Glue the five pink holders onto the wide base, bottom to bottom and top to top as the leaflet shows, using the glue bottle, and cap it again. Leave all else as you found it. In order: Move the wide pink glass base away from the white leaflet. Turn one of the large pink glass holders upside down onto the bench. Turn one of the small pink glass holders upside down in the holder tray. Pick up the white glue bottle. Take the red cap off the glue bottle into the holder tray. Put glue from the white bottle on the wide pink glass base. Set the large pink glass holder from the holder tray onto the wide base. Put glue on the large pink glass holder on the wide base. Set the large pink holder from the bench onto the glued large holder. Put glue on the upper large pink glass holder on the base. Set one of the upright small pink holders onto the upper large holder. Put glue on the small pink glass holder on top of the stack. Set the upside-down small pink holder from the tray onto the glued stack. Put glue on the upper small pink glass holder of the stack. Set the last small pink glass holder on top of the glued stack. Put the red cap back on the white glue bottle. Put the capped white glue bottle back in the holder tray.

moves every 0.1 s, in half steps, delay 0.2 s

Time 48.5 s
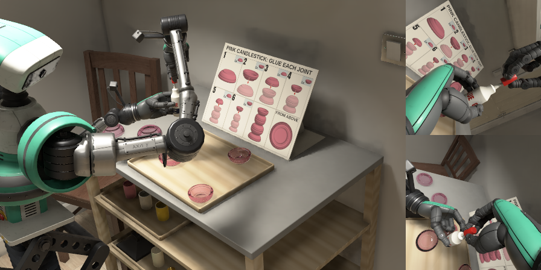C530 R460667635500600500487500599005t515535624i524556625m505554625r490543556l478542551e470674549 L460688635577478441439498421026t514476624i524435625m507435625r490458557l479459552e333738633

R510424490502514499500 L493502513510502506500
R519408476502526499500 L488504527522506515500
R535420460504546500500 L481506543537510525500
R547456448504560500500e512462443 L473510554548514533500
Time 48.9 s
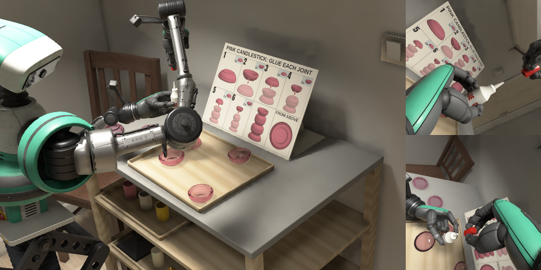C530 R463651633500600501497499600005t515535624i524556625m505554625r490543556l478542551e469664552 L459689638577487438437501422026t515476624i524435625m507435625r490457556l478458551e332735640

R549514445504558500500e517494419 L473510559556514538500
R540564452503548501500e515528416 L476510555558514538500
R527600466503534501500e510556428 L478508551559514540500
R515610478500522500500e504560434 L479506548558514538500
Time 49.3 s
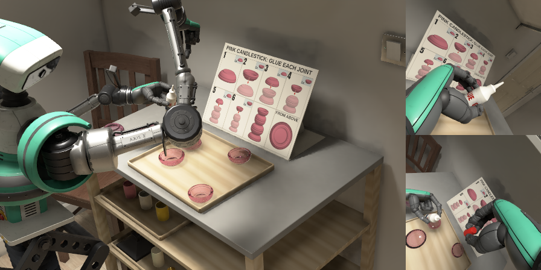C530 R471649624501600504532496595005t515535624i524556625m505554625r490543556l478542551e471661542 L454693648571524434430511429026t515476624i524435625m507435625r490457556l478458551e326723661

R508614489500512500500 L480506546558514538500
R504612495500508500500 L481506543557514539500
R504616495500506500500e490558458 L481508540557514539500
R506616494500504500500i497488495m501492496 L482510538558514538500
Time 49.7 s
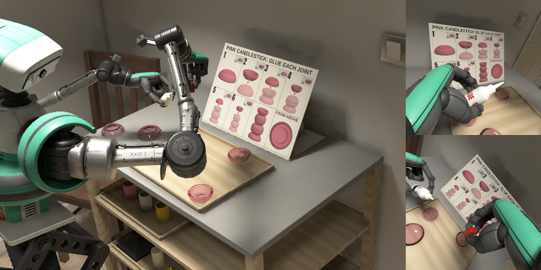C530 R474672620501600505546495589005t515535624i524556625m505555625r490543556l478542551e472672528 L449696658552567447420517443026t515476624i524435625m507435625r490457556l478458551e326705676

R508618493501504502500 L485512534558514538500
R506618494501506502500 L486512533557514539500
R504616495500506500500 L486512536557514539500
R503614496500506500500 L486514536558514538500
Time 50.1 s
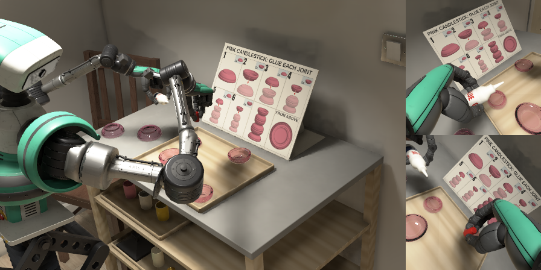C530 R475700619501600505550496587006t514535624i523556625m506555625r490543556l478542551e469685517 L444700668521596481409513460026t515476624i524435625m507435625r490457556l478458551e334691682

R501616497 L485516534558514538500
R501612497502504499500 L483518535558514538500
R501590497502504499500 L480520539558514538500
R501562497500504500500e494512490 L480522541558514538500
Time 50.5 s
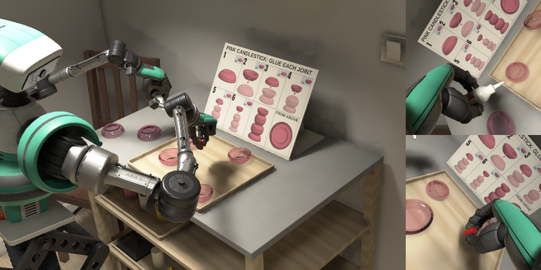C530 R476721619501600504552496585006t514535624i523556625m506555625r490543556l478542551e466690512 L441704676497599516404502471026t515476624i524435625m507435625r490457556l478458551e340686682

R502532499 L480524546557514539500
Rt502519493 L479530548556514538500e512482500
L475538549552514535500e501488502
L473546545544512530500
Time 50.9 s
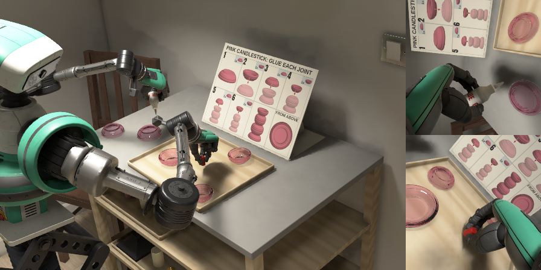C530 R476733618501600505554496584006t514535624i523556625m506555625r490543556l478542551e465694510 L436708687476579556403485479026t515476624i524435625m507435625r490457556l478458551e345681682

L481546527526506518500
L491536509510502506500
L497520502
hold
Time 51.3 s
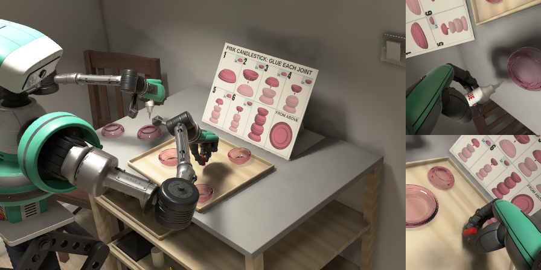C530 R476733618501600505554496584006t515535624i523556625m506555625r490543556l478542551e464694510 L431717695468557576406474480026t515476624i524435625m507435625r490457556l478458551e344681682

hold
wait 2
R500508500501500497500 L501514502
R500518500 L501526506t501481496m499510496
R500524500501500497500 L501526506
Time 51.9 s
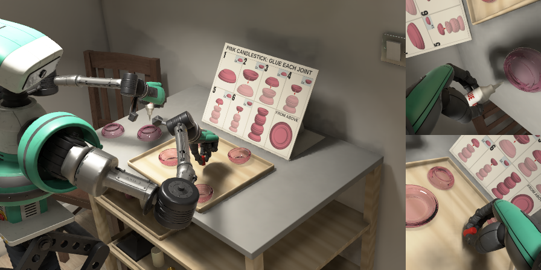C530 R476733618501600505554496584006t515535624i523556625m506555625r490543556l478542551e464694510 L431718695468557576406474480026t515476624i524435625m507435625r490457556l478458551e344682682

R500524500 L501516502
R500516500499500498500 L509508495
R500510500 L516502488
L520500478
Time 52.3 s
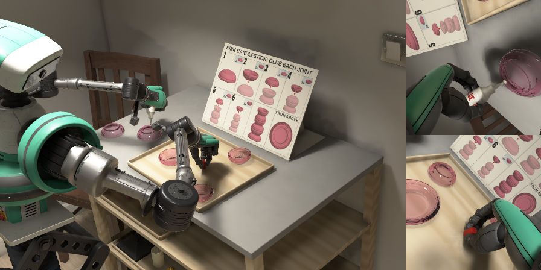C530 R476737618503600505554494584006t515535624i523556625m506555625r490543556l478542551e464695510 L431722697468557576406474480026t515476625i524435625m506436625r490457556l478458551e344684682

L516500468
L505502465
L493502467t504480495
L481500474
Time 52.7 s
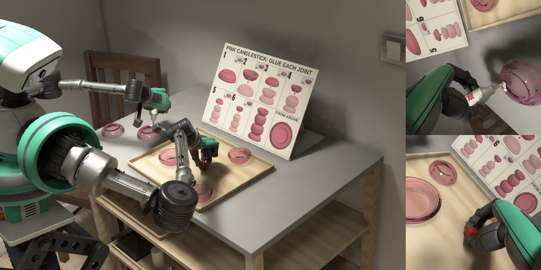C530 R476738619503600505554494584006t515535624i523556625m506555625r490543556l478542551e464696510 L434723692468557576406474480026t514476625i524435625m506436625r490457556l478458551e348685680

L472500483e483496507
L469500494e475494509
Rt503519493 L469500506e473494508
L473500517
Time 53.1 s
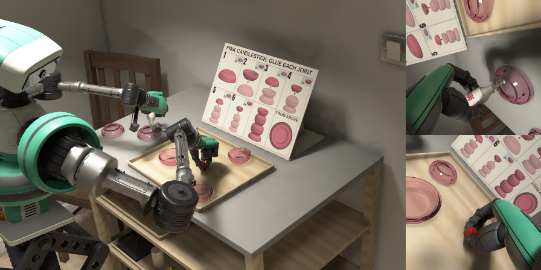C530 R476738619503600505554494584006t515535624i523556625m506555625r490543556l478542551e464696510 L431723687468557576405474480026t515476625i524435625m506436625r490457556l478458551e347685681

L480500525
L492500530
L502500531
L512500530
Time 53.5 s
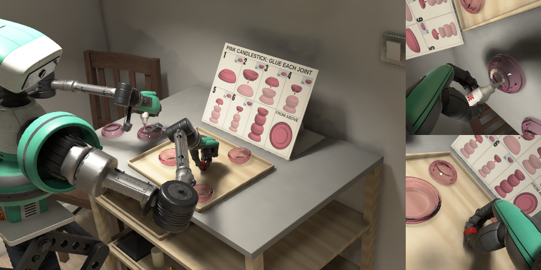C530 R476738619503600505554494584006t515535624i523556625m506555625r490543556l478542551e464695510 L426723689468557576406474480026t515476625i524435625m506436625r490457556l478458551e341684683

L521498525
L528498514
L531496506
L524488502
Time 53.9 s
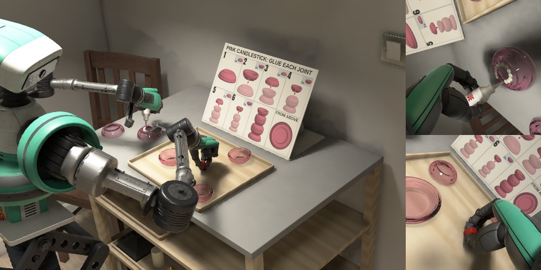C530 R476738619503600505554494584006t516535624i523556625m506555625r490543556l478542551e464695510 L427723696468557575406474480026t515476625i524435625m506436625r490457556l478458551e341684683

L514478501
L505482502
L502492499t501480494m500508496
L500498500
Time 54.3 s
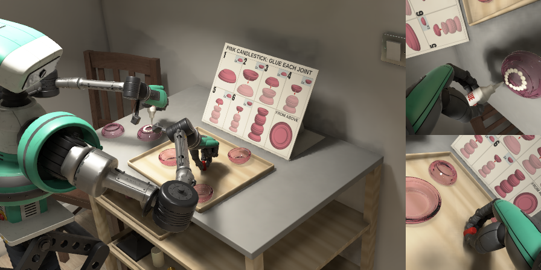C530 R477738619503600505554494584006t516535624i523556625m506555625r490543556l478542551e464695510 L432721696468557576406474480026t516477625i524435625m506436625r490457556l478458551e345683682

hold
Rt501515495i498491497m499493497 L498496501
R499502498t500505499i499497499m500498499 L490486503496500500500
Rt500499500i500501500m500501500 L474476510488500502500
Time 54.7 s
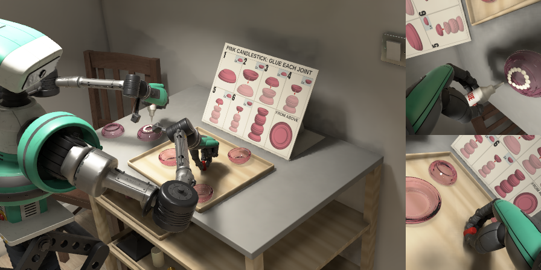C530 R477738619503600505554494584006t516535624i523556625m506555625r490543556l478542551e464695510 L432720696468557576406474480026t515476624i524435625m507436625r490457556l478458551e345683682

R501500497t500499500i500501500 L440482524472500507500
Rt500498500i500501500m500502500 L408496536457500508500e405482519
Rt500498500i500502500m500503500 L390504541448500509500e389480514
R498498501t500494500i500506500m500508500r500499501l500499501 L391504538446500510500
